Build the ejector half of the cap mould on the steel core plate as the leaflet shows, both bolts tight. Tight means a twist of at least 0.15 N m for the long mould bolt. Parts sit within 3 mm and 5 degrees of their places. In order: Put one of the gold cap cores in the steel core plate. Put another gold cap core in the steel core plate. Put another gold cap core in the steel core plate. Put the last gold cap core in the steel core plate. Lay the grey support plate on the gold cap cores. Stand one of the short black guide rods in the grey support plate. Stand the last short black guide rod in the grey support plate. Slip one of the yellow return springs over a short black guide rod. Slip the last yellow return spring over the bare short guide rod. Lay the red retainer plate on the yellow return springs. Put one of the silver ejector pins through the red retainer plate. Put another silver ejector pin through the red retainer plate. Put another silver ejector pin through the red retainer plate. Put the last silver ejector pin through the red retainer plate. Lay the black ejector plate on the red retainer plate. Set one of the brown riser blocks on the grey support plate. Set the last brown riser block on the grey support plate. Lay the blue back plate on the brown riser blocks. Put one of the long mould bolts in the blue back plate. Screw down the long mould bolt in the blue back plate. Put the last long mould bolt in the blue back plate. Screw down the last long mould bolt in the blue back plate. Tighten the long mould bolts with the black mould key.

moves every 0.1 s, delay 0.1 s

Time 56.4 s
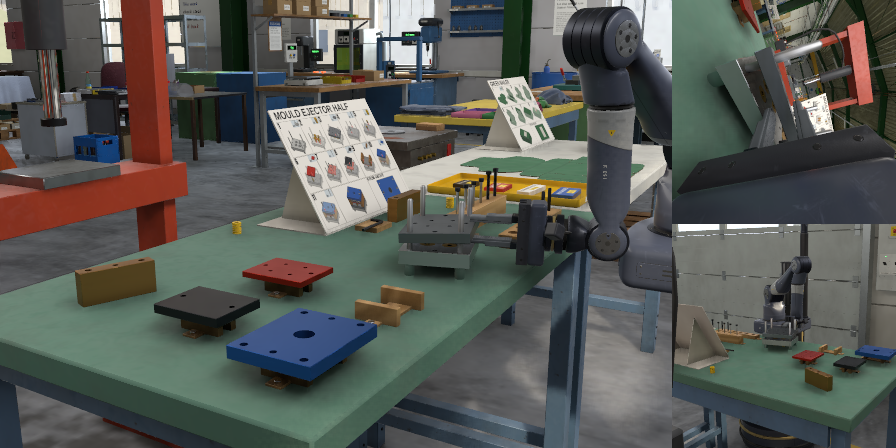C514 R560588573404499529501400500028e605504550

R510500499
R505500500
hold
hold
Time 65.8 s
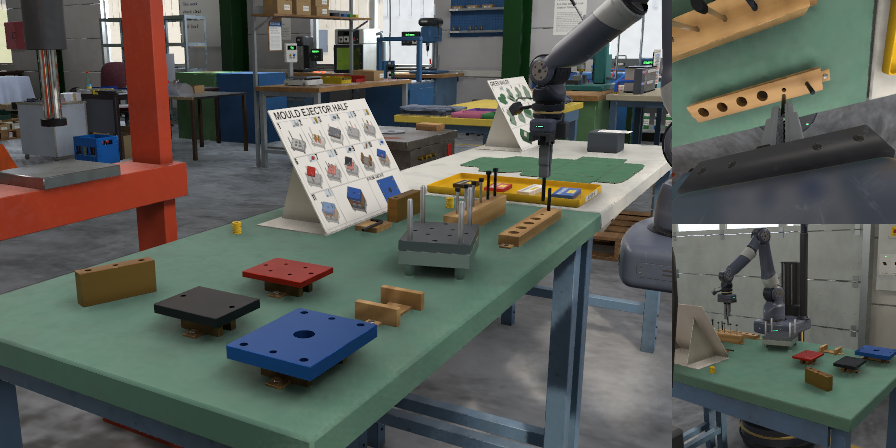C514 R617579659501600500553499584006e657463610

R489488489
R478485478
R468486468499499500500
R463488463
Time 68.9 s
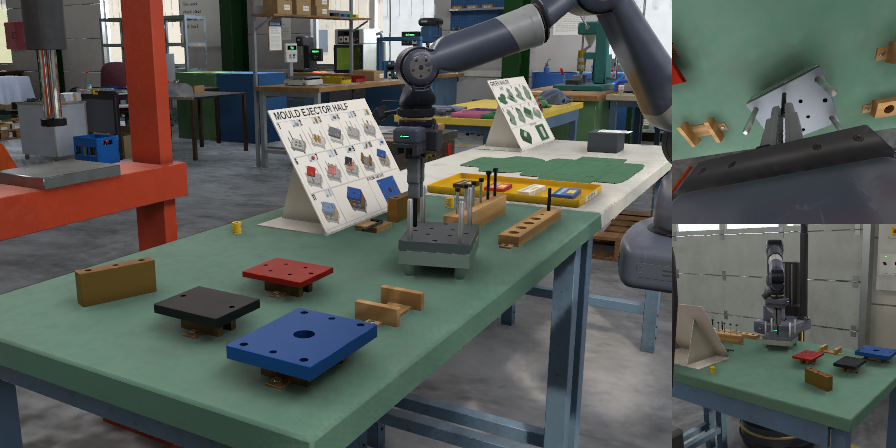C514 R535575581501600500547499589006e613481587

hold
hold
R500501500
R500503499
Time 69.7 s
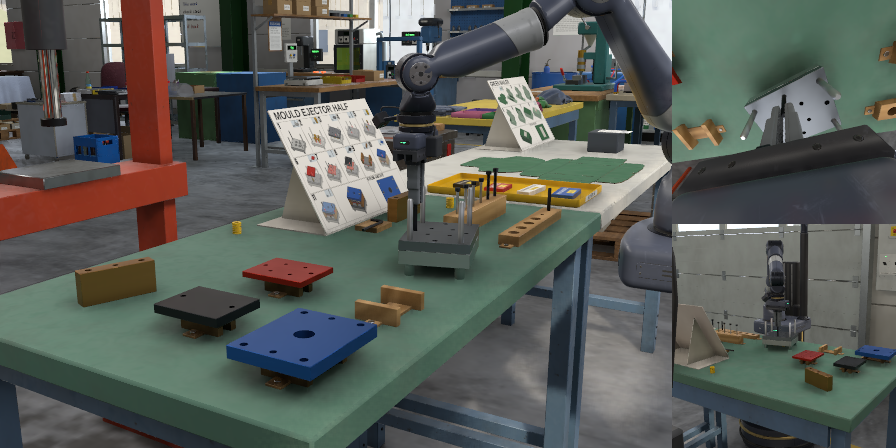C514 R535578581501600500546499589006e612482587

R501507501
R501505501
R501502500
hold
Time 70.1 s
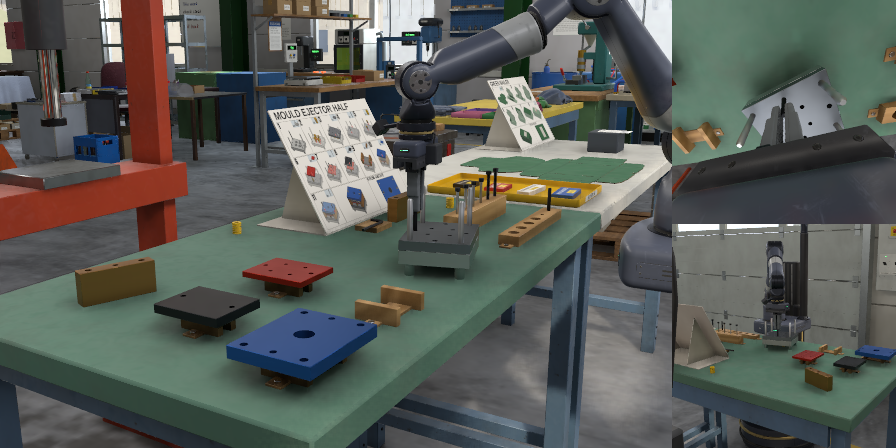C514 R535581581501600500547499589006e611483587

hold
R501500500500500500514
hold
hold
hold
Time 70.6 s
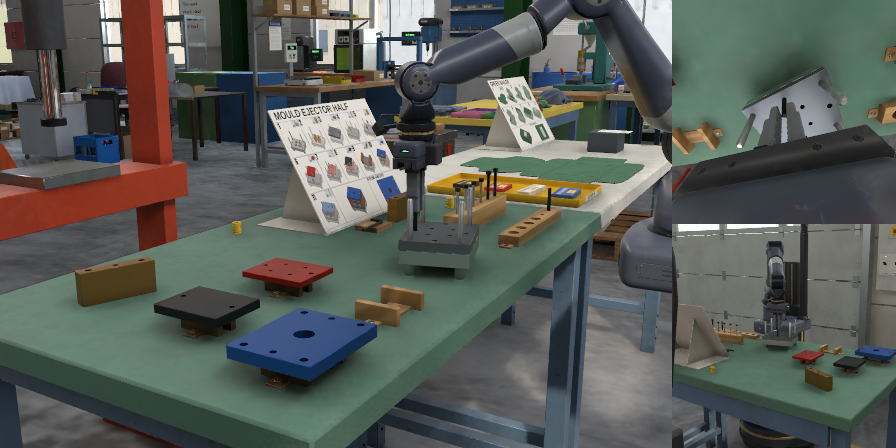C514 R535581581501600501547499589015e611483587

R501494501
R501485501
R505477505
R513472512
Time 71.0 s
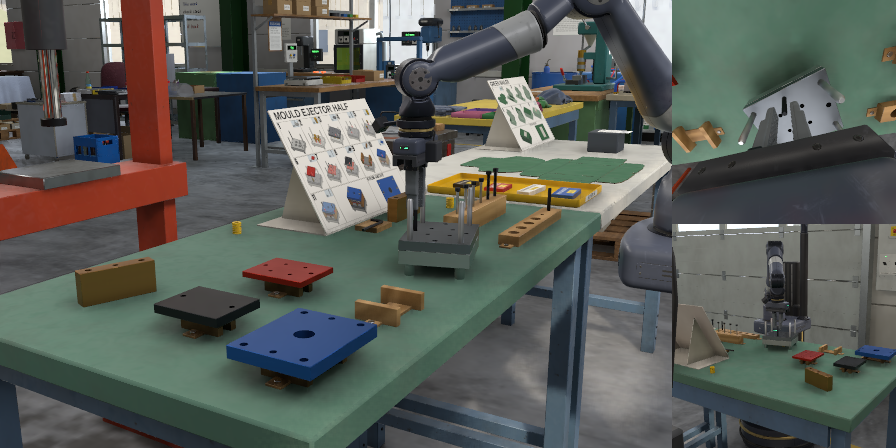C514 R535578581501600501547499589020e612483587

R522474522500501501505
R531481531
R537489537500501500500
R539495539
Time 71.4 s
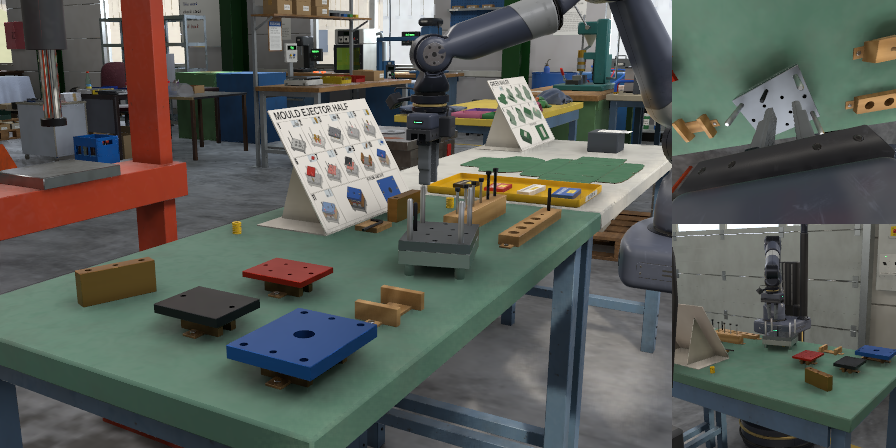C514 R543568590500600501547500588025e622475591

R539498539500501499500
R538500539
R539502540500501500500
R538504538500501500500
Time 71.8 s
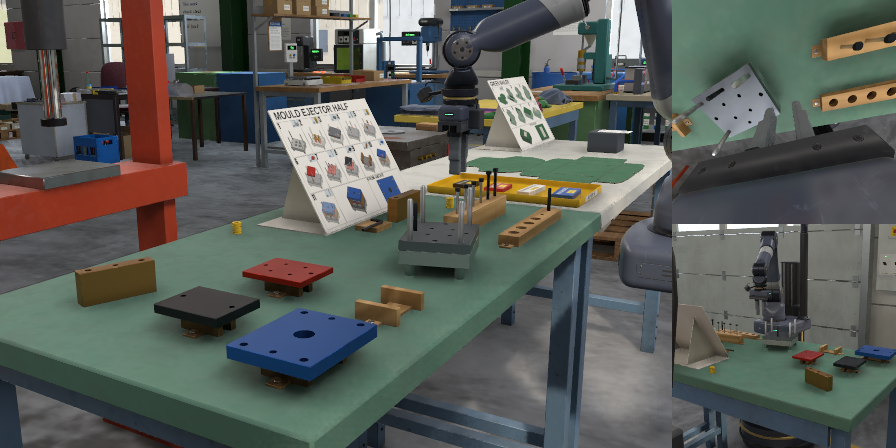C514 R560567606500600500548500588025e635468597

R539505539
R538505539501501499500
R538506539501502500500
R539506539
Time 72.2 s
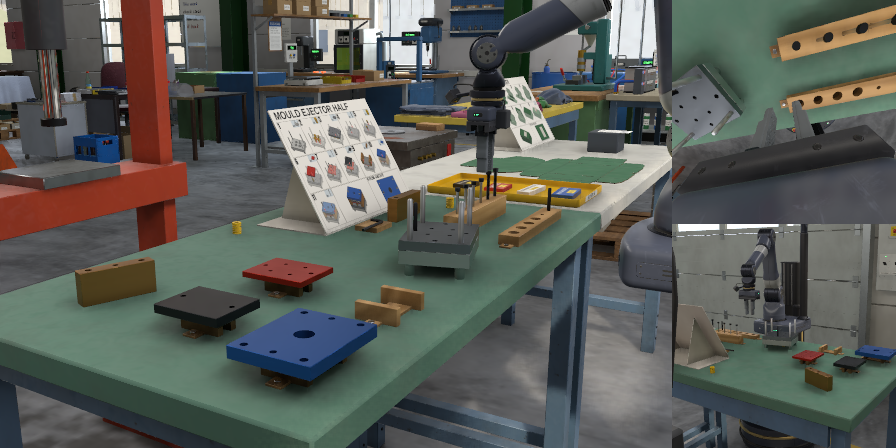C514 R577569623500600500550500587025e645465600

R538506538500501500500
R537507539
R537508539501501499500
R538509539501501499500
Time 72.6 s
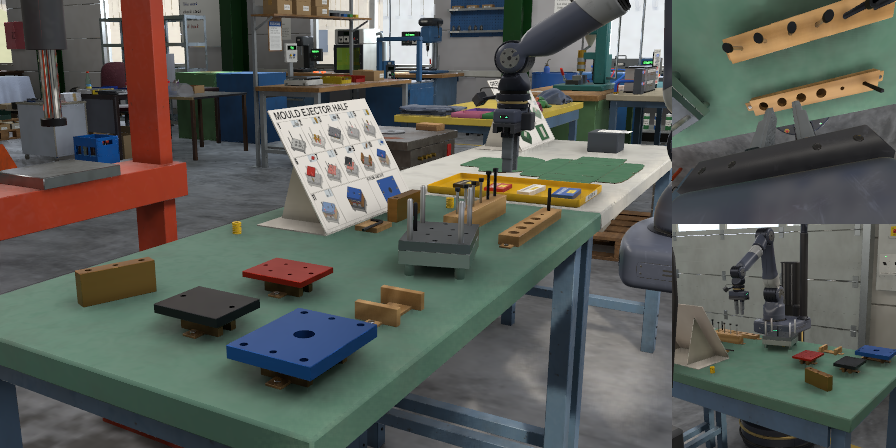C514 R593572639500600499551501586025e652463603

R537509538
R537510538501501500500
R537512538501502500500
R535513537
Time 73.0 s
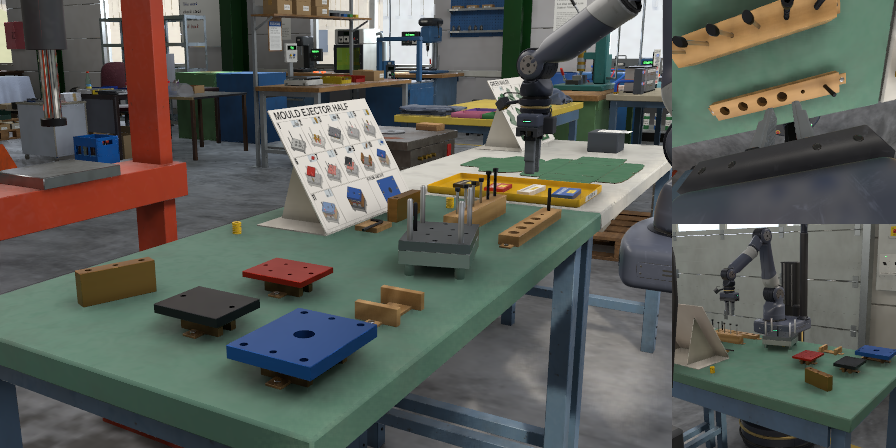C514 R610576656500600500552500585025e656463608

R529514531
R520515521
R510511511
R504505505
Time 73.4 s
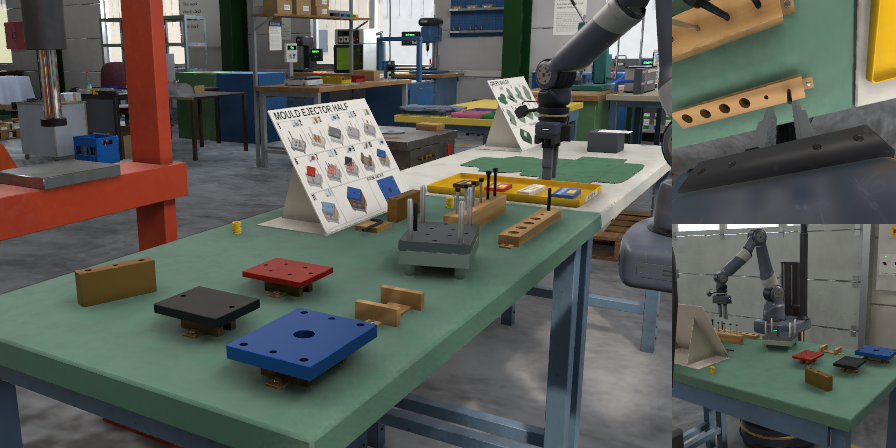C514 R623583668500600500553500585025e656465616

hold
hold
hold
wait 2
R499500499
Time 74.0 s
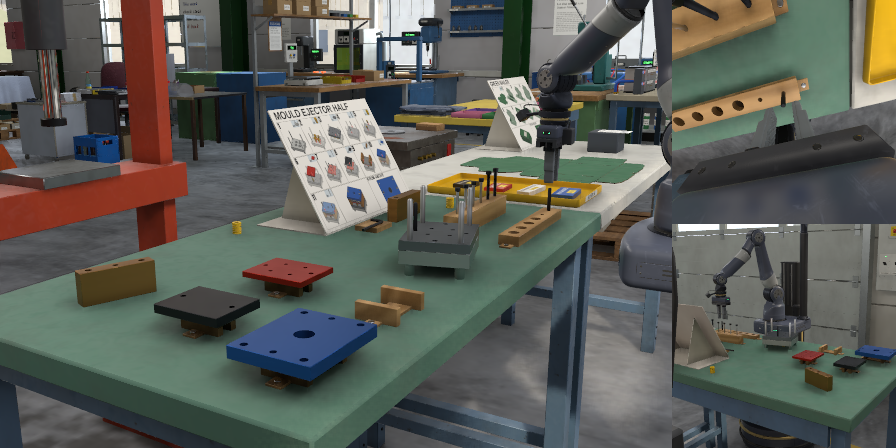C514 R624584669500600500553500585025e656465617

hold
hold
hold
R501507500
R501513500
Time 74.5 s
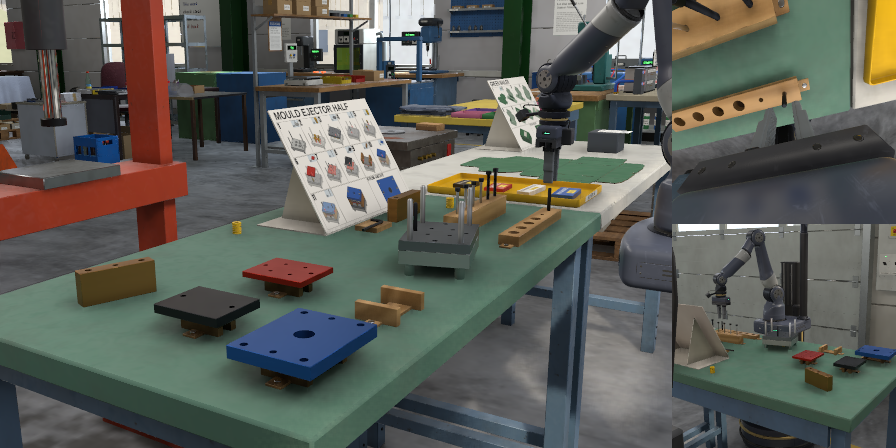C514 R624584669500600500553500585025e656465617

R501514500
R501512500
R500509500
R500506500
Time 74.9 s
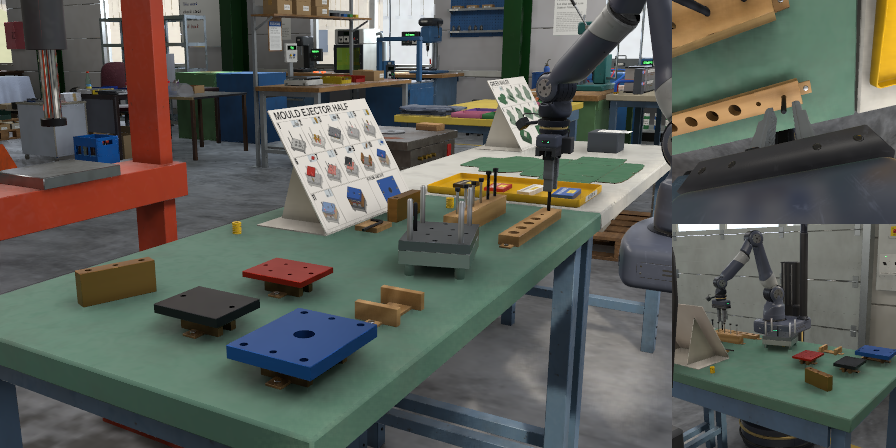C514 R624590669500600500553500585025e653467621

hold
R501501500
R501501499500500500474
hold
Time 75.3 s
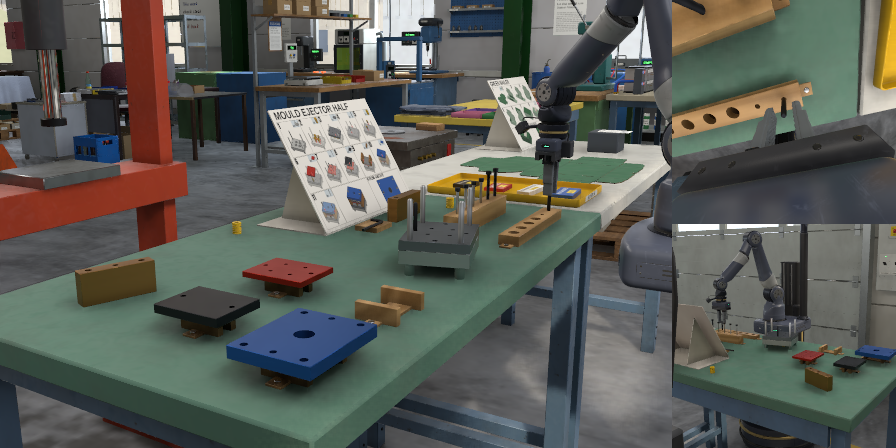C514 R624591669500600500553500585025e653467622

hold
R500499500
hold
hold
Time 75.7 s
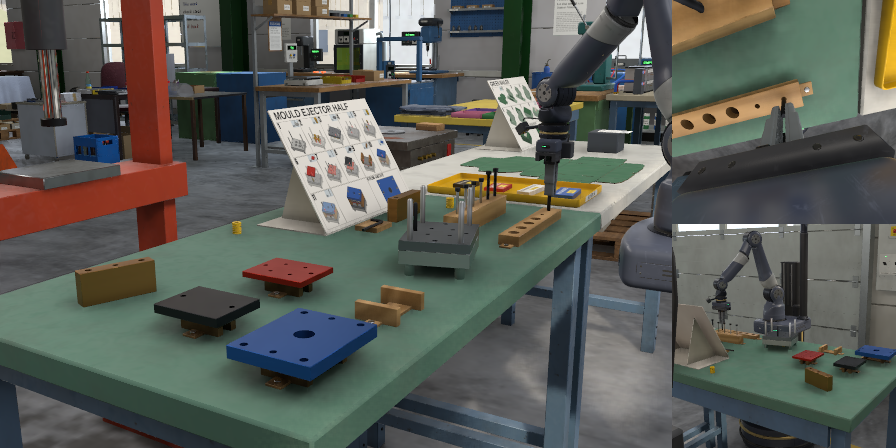C514 R624592669500600500553500585007e653468622

hold
R500496500
R500490500
R500481500
R501474500
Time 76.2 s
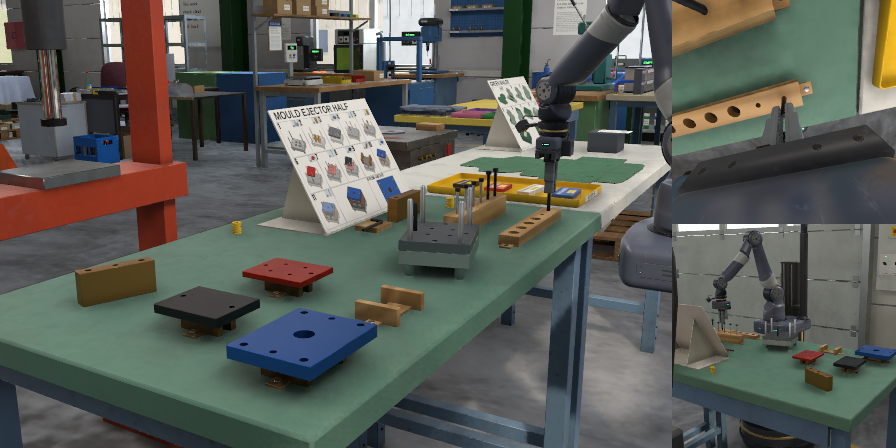C514 R624590669500600500553500585006e653467621

R501476500
R501482500
R500491500
R500497500
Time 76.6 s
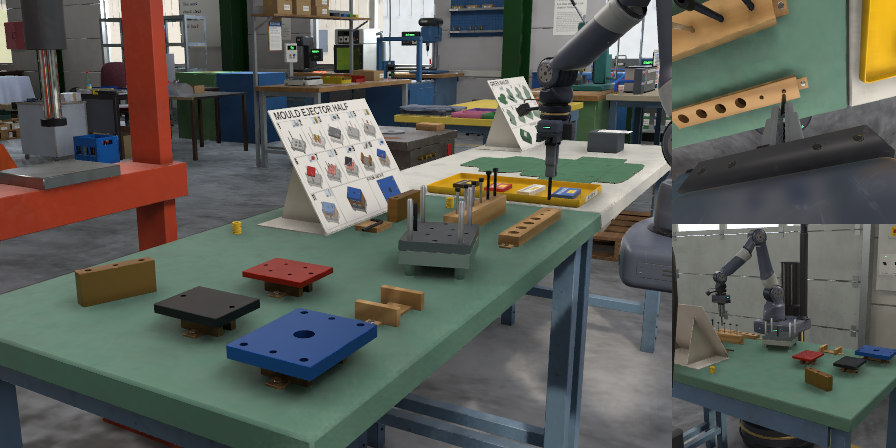C514 R624580669500600500553500585006e657464615

hold
hold
R498494495
R493487489
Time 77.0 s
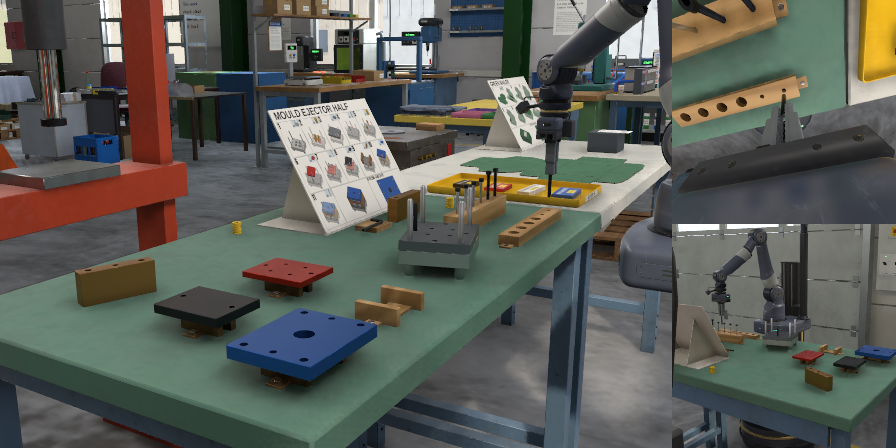C514 R624579669500600500553500585006e657464614

R485482478
R479481468
R475481461499499500500
R474483460
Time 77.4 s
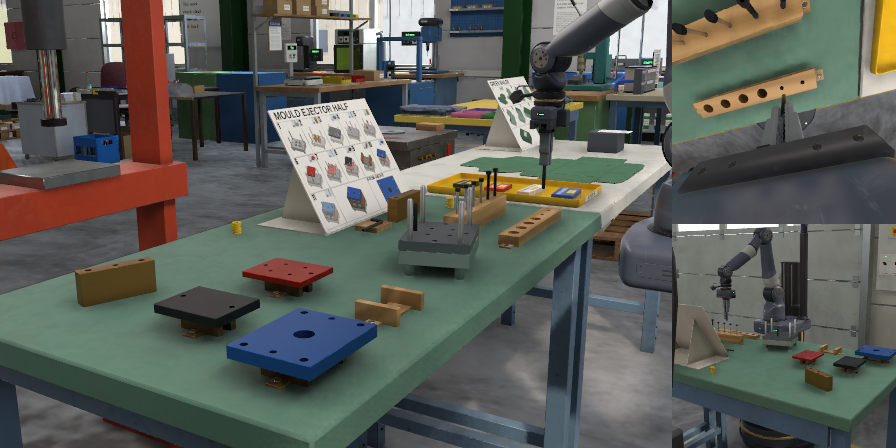C514 R616571658501600501553499585006e659462606

R473485460499499500500
R472485459
R472486458500498501500
R473487459
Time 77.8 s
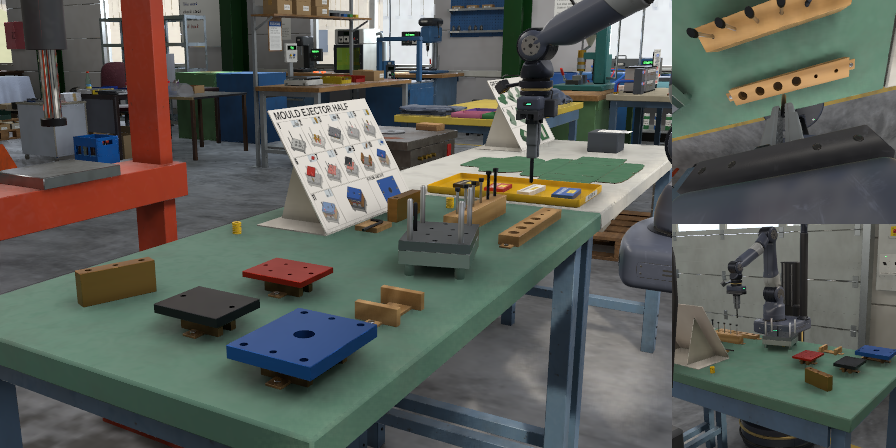C514 R604565641501600501552499585006e662461599

R472487459
R473487460499499500500
R472488459
R472489458499499500500
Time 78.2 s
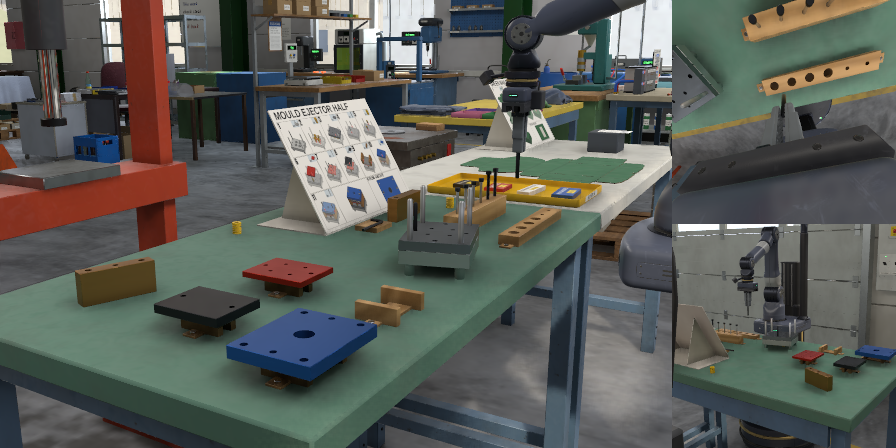C514 R591559623501600501550499587006e662461595

R471490458
R472491459499499501500
R471493457499498501500
R472496458
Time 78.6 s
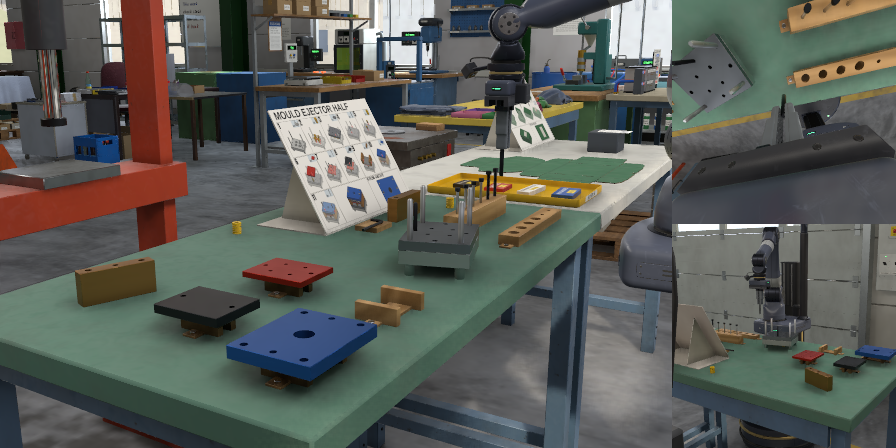C514 R579555605500600501549499587006e657461594

R471500458499499500500
R472505459
R473512460500499500500
R475520462
